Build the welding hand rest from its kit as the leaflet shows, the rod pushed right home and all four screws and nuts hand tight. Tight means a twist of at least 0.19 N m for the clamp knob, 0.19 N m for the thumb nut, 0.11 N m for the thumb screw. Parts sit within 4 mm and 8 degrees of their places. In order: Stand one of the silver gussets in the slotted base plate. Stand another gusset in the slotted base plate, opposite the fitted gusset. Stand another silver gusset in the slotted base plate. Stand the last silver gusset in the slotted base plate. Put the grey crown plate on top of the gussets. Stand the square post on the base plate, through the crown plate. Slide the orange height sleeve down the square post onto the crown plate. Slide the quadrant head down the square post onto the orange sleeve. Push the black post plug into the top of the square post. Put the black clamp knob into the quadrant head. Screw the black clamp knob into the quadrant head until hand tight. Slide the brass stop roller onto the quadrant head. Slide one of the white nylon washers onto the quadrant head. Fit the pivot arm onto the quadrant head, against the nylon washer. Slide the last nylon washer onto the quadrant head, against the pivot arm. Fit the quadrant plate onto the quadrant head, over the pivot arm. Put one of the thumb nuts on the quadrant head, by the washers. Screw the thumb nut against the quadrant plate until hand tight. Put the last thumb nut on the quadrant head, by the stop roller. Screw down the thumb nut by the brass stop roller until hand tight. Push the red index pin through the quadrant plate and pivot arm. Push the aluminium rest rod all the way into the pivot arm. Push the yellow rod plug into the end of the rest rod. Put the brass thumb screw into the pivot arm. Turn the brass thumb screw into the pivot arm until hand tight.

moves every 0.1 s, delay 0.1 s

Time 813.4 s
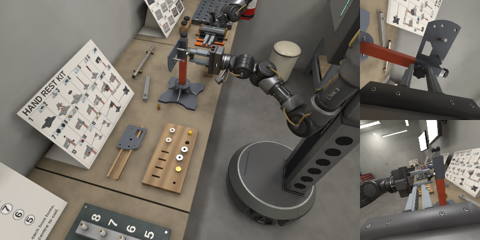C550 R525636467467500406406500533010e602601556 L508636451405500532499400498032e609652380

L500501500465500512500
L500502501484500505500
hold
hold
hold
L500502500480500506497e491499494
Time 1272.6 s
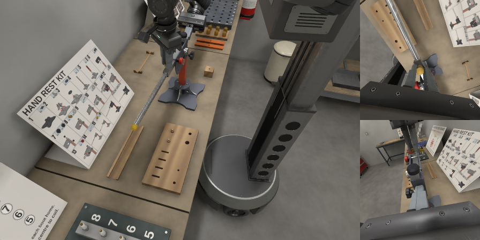C550 R502628457470542414405500533000e545591575 L487621412501600502450499587018e484517360

L501500500500511500500
hold
hold
L500501500500500499514
hold
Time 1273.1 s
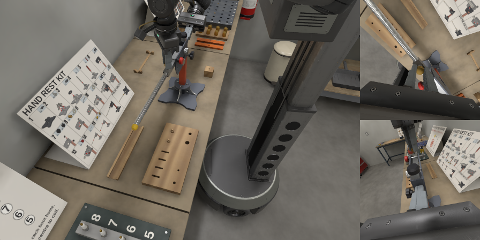C550 R502628457470542414405500532000e545590575 L488621412500600502464498593018e484516361

hold
L500500499
hold
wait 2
L500500500500480500500
L500500500500459500500
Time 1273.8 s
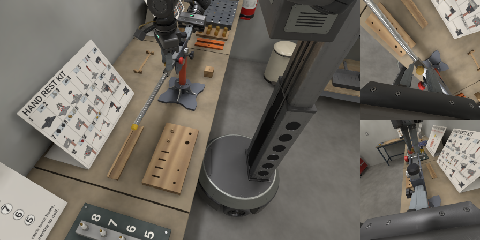C550 R502628457470542414405500533000e545590575 L488621412501600502463499593032e484516361

L500500500499447499500e499503498
L500500499499447499500
L500499500500447499500
L501500500500447499500
L500500499500446499500e499503498
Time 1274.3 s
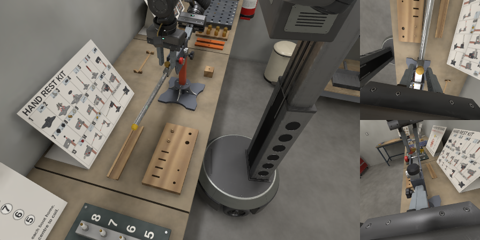C550 R502628457470542414405500532000e545590575 L488621413501600502405500533032e483518360

L500500499499446499500
L499499500499446499500
L500500500500446499500
L500500500500446499500e500504497
L501501499500446499500
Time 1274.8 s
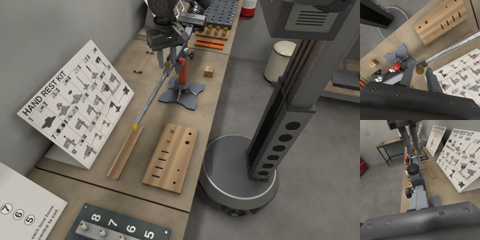C550 R502628457470542414405500533000e546590575 L488621412501600502416502446032e483520359

L500500500499446499500
L500500500499446498500
L500500500500446498500e500502499
L500500499500447499500
L500500499499447499500
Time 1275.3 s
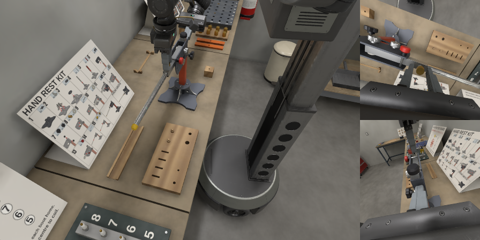C550 R502628457470542414405500532000e546590575 L488621412501600503491503400032e483523357

L500500500499446499500
L500500500499446499500
L500500500500446499500e500503499
L500500500500447499500
L500500500500446499500
